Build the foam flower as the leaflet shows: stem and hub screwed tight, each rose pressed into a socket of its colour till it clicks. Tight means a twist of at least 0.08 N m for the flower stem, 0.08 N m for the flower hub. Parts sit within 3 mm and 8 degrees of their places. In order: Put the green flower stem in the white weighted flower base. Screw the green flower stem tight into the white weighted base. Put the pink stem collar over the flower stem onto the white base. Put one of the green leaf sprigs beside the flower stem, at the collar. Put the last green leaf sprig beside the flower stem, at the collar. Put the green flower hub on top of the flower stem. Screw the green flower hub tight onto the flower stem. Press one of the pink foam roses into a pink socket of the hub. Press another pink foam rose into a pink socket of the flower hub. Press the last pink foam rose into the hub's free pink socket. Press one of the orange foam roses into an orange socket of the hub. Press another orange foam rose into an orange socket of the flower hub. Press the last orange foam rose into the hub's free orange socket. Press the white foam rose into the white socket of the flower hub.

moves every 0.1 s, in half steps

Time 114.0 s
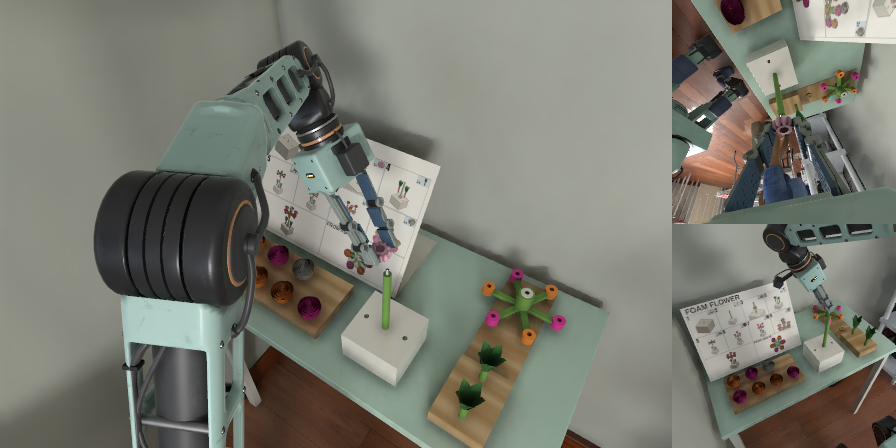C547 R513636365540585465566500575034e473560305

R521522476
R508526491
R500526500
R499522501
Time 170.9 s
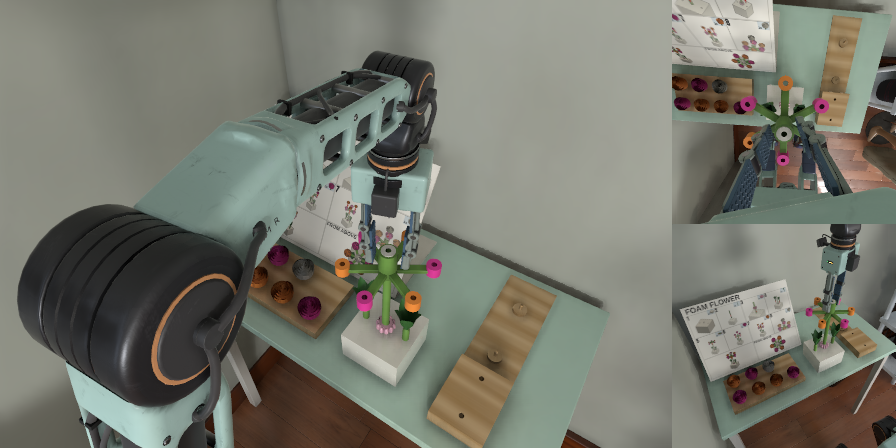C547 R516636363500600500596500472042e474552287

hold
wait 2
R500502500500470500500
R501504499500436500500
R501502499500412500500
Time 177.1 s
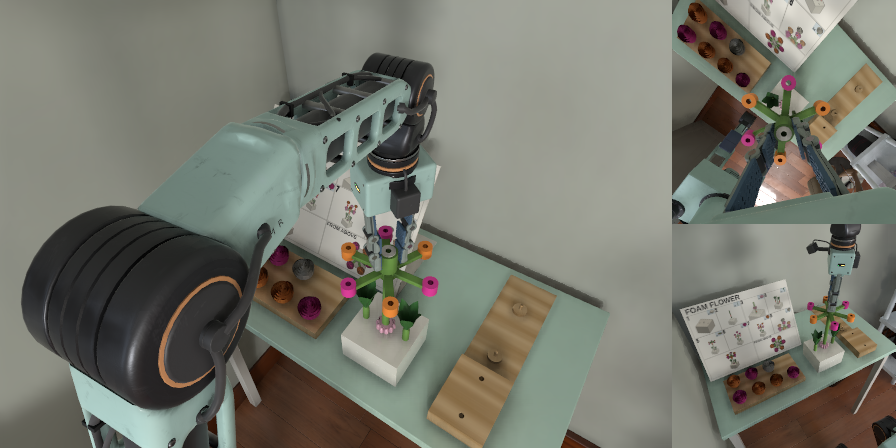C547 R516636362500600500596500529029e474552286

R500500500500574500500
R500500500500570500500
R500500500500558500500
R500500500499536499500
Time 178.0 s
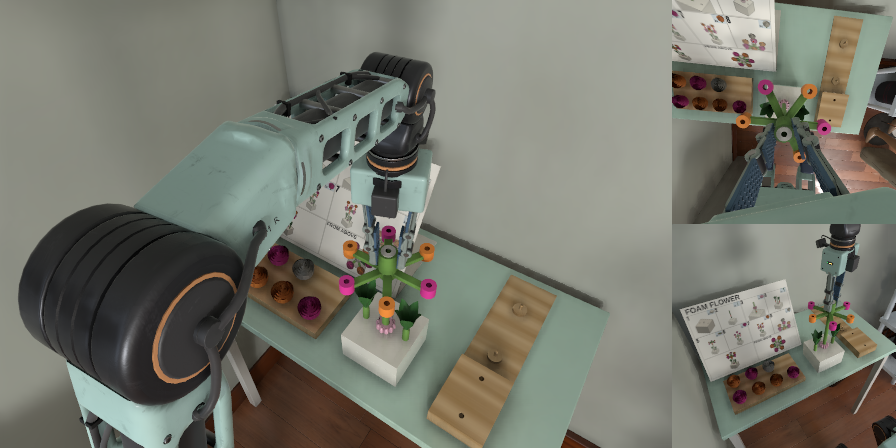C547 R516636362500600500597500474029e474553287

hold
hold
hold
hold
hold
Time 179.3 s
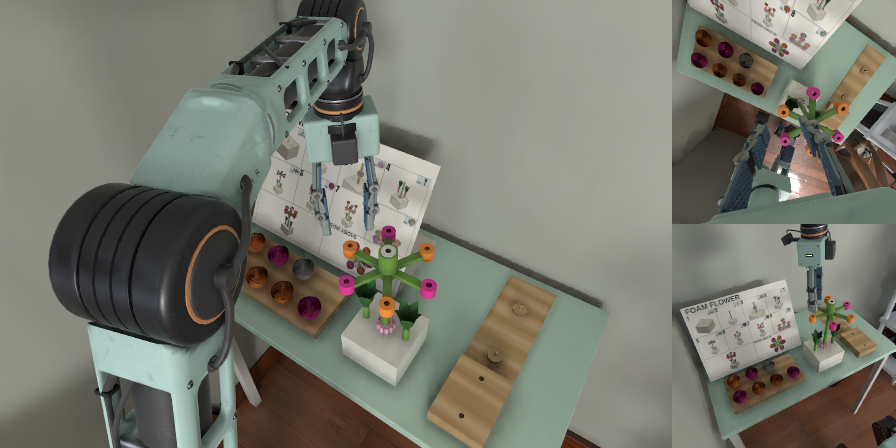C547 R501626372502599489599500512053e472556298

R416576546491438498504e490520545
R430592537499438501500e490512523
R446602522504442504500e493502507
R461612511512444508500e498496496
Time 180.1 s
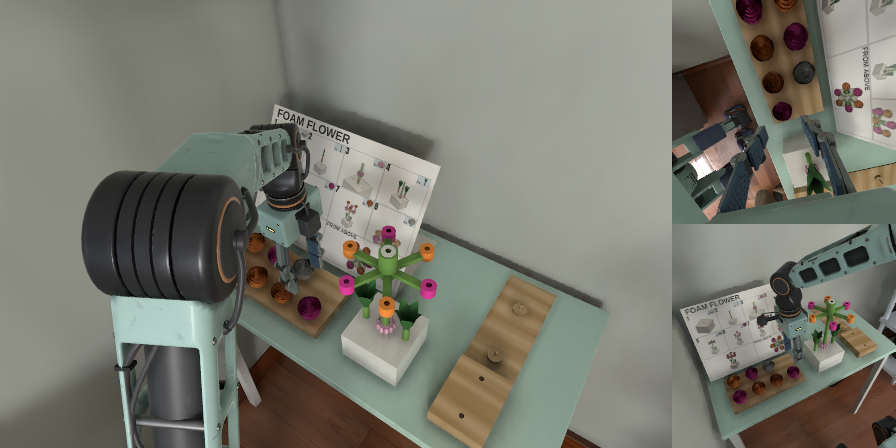C547 R479673380503600497559501581060e472560306

R502578494507498507500
R503552497503500503496
R501530499
R500512500
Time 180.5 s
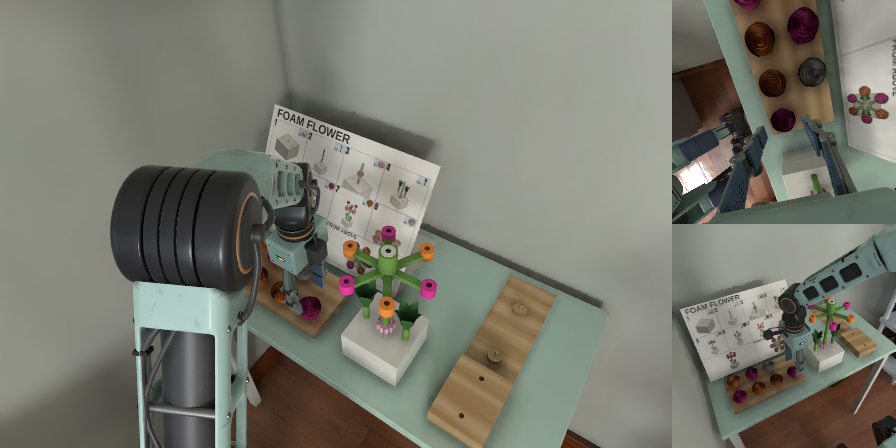C547 R479685379500600500558500582061e474562310

R500502500500502500500
hold
hold
hold
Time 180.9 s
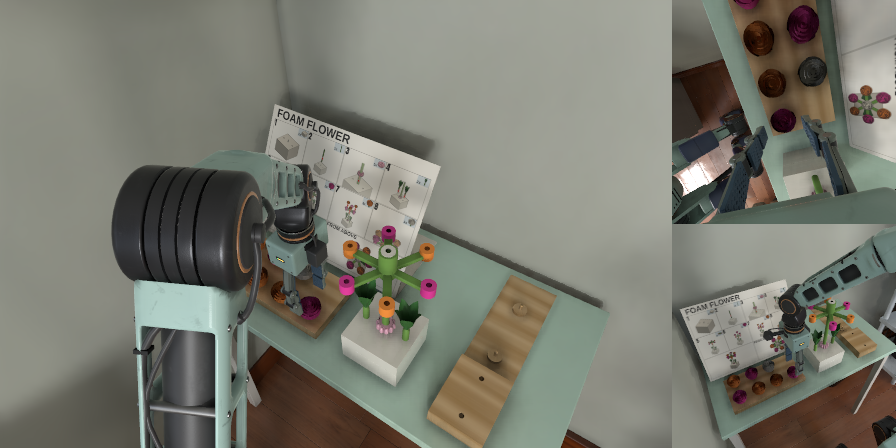C547 R479686379500600500558500581061e474563310

R500516500500500500503
R499534499
R497544497
R499544499500500500494
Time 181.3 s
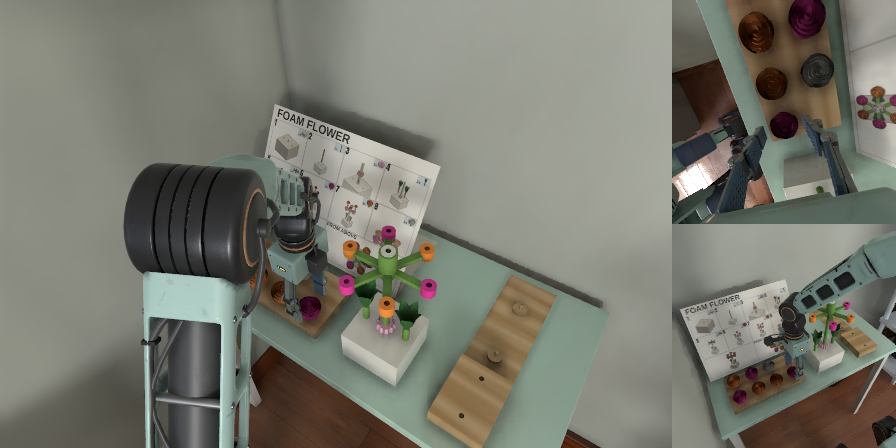C547 R479692379500600500558500581064e474565313

R500534500
R500524500500500500460
R500510500501500501460
R500504500500500500460
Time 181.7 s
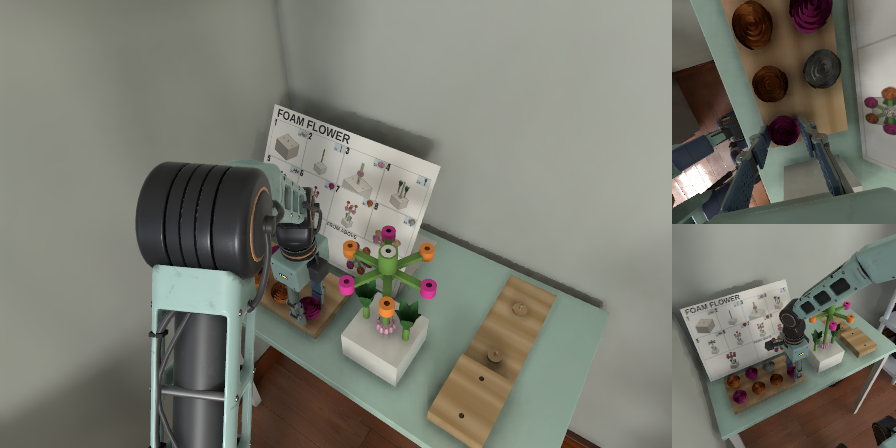C547 R479697379500600500558500581047e474567316

R500500500500500500490
R500498500500500500490
R500478500500500500490
R500450500
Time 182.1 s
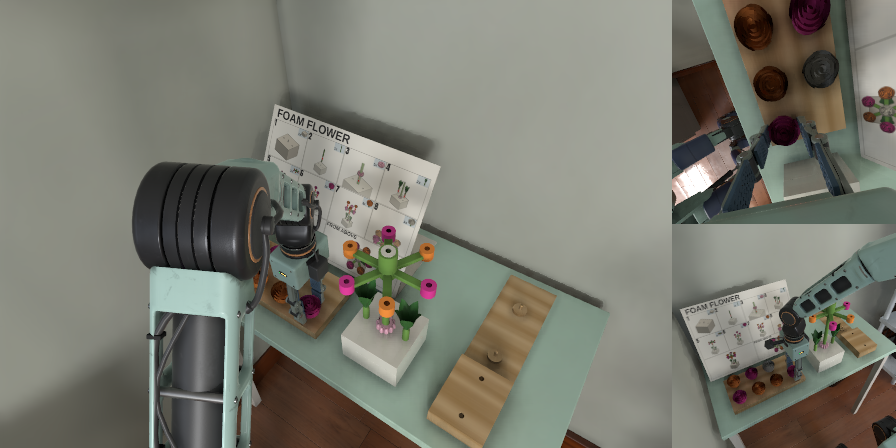C547 R479694379500600500558500581047e474566315

R498420496
R498402490500500500500
R499388483
R503378479
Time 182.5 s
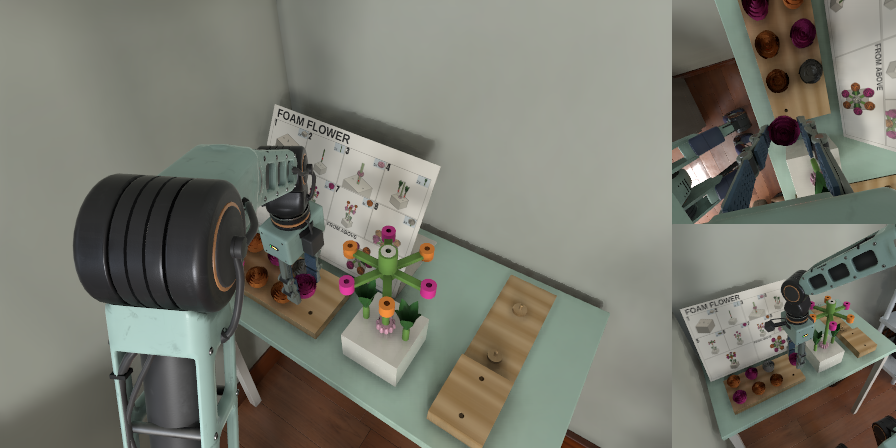C547 R479672376500600501558499581047e472558302

R507376474
R514376472
R522380469
R532384467
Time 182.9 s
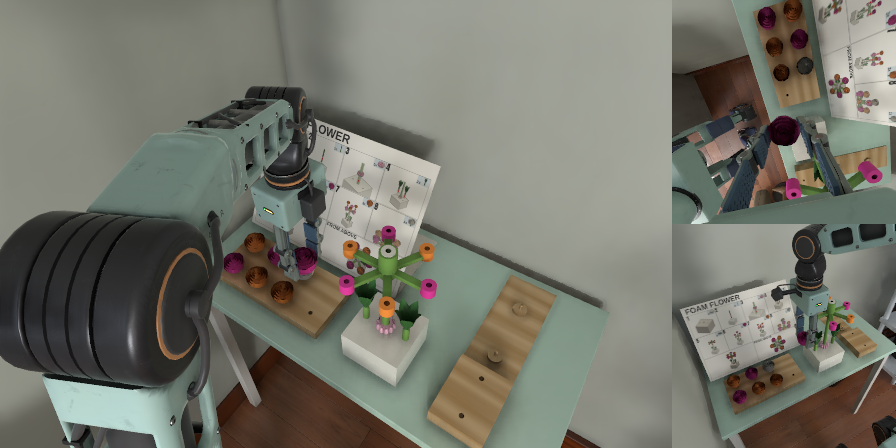C547 R482645370500600501558499581047e470552288

R547390462
R562398456
R579416455
R595434456
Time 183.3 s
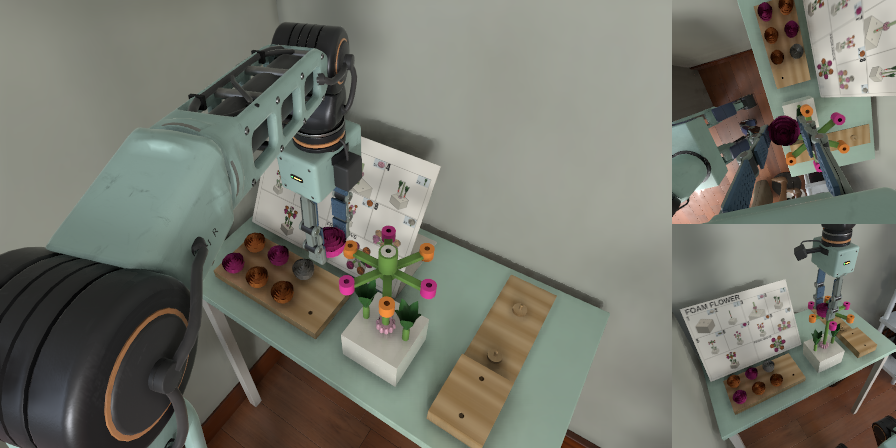C547 R497625361500600501558500581047e469550278

R611458459
R619482461
R617510467
R607530472
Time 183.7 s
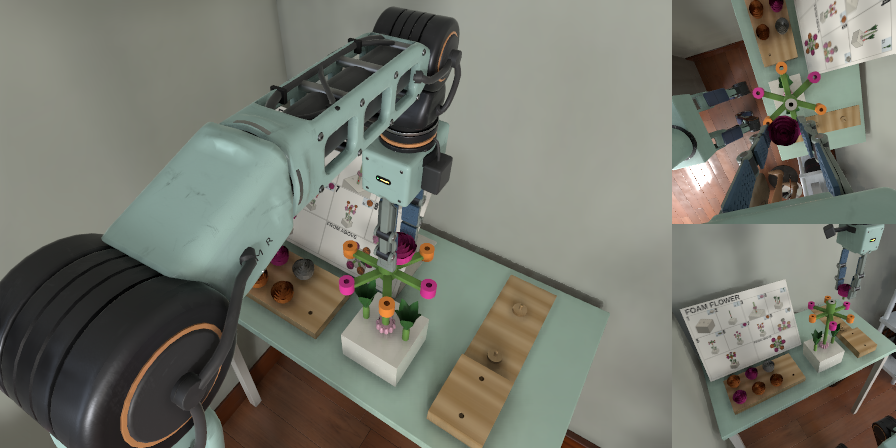C547 R522622353499600500558501581047e474551279

R580540482
R550542491
R523534499
R504526501
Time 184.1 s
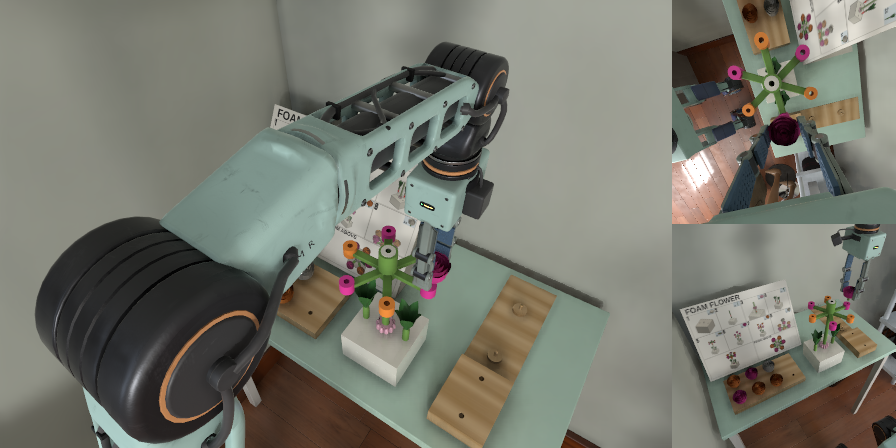C547 R531630351499600500558500581047e478552283

R499514501
hold
R500500500
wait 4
R499502501
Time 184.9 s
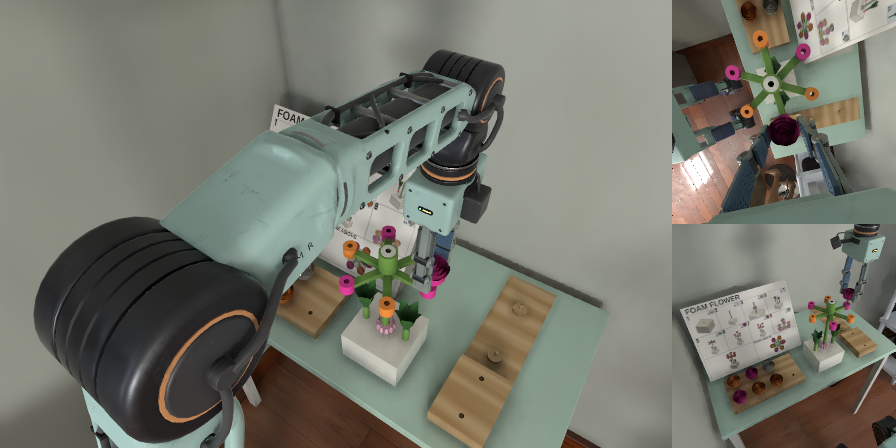C547 R531632351500600500558500581047e478552283

R499504501
R499508501
R500512500
R499512499
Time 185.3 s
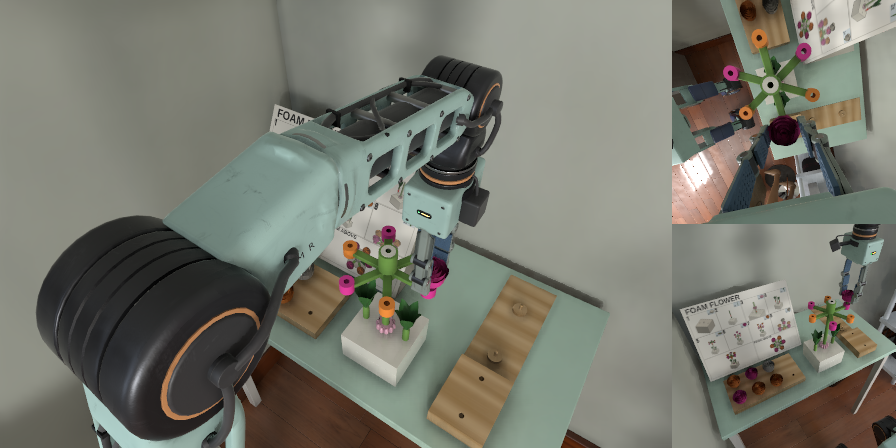C547 R531634351500600500558500581047e478552283

R499510499
R500510500
R500512500
R500512500
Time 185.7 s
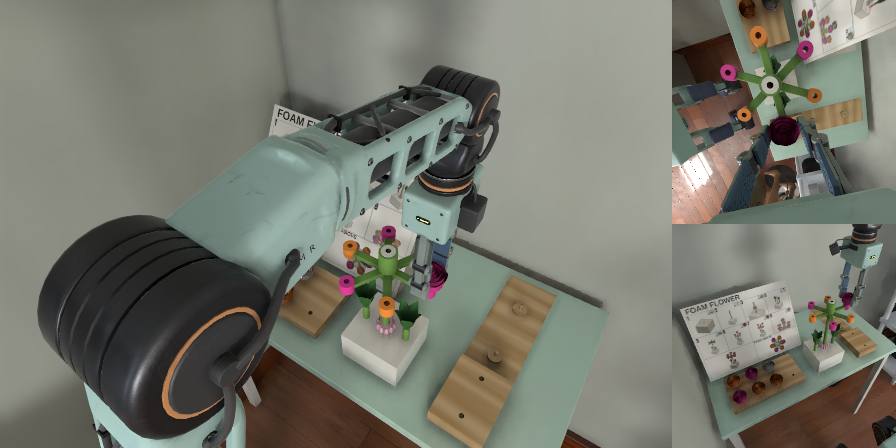C547 R531636351500600500558500581047e478552283

R500510500
R500510500
R500512500
R499516501
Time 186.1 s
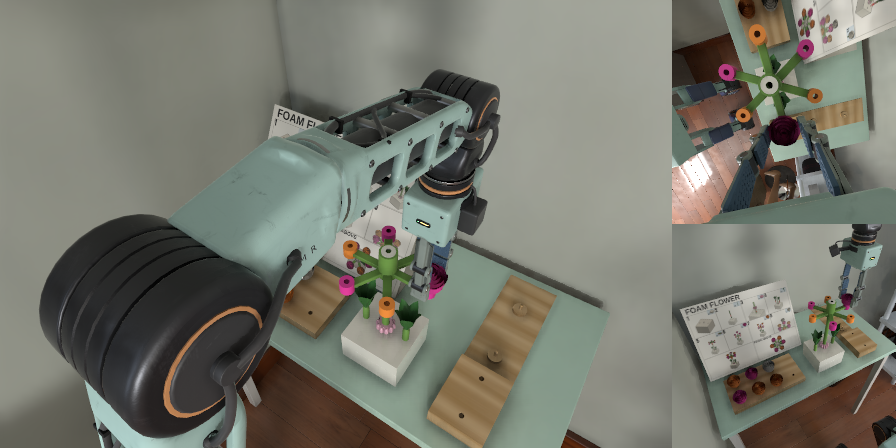C547 R531637351500600500558500581047e478552283

R500500500
hold
hold
hold
hold
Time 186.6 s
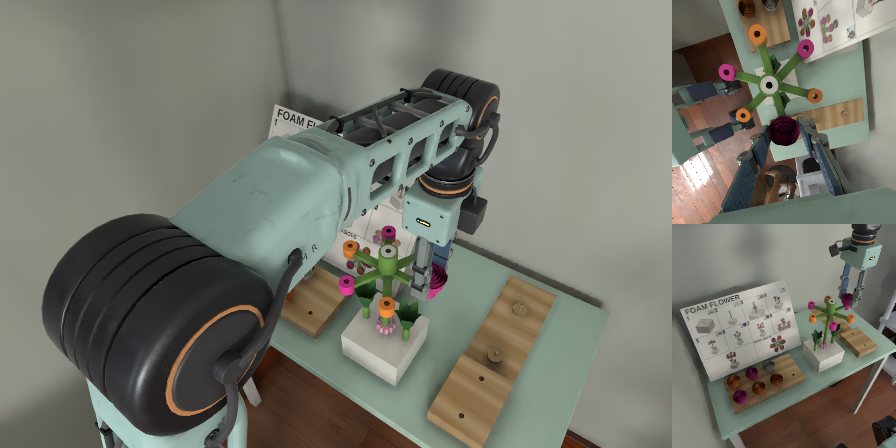C547 R531637351500600500558500581047e478552283

hold
R500498500
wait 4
R500498500500500500515
R500498500501500499512
hold
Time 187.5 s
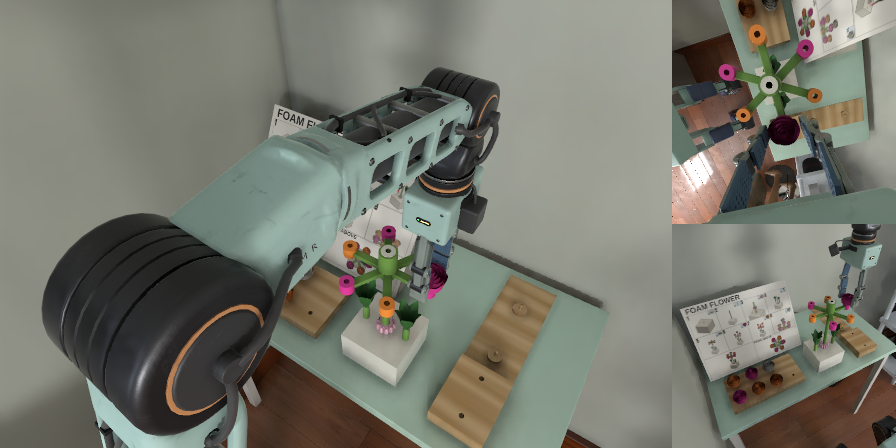C547 R531637351500600500558500581059e478552283

hold
R499488501
R499466501
R488448511500496500500
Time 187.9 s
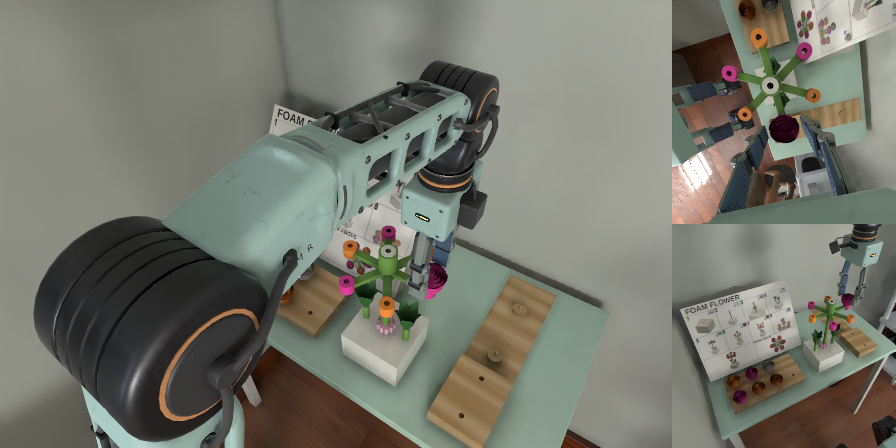C547 R531634351500600500558500581059e477552282

R469442526500488503500
R443456546500482503504
R425484564500482500500
R413508575500482500500
